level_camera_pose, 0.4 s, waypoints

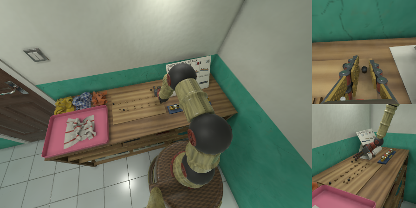R 7 886 711, -18 61 77, 97 0 23, 23. Base. Camera 933, 0 85 52, 100 0 0
R502721428482561577597500523023 B500500500

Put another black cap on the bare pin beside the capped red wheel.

R502723428482562577597500523023 B500499500
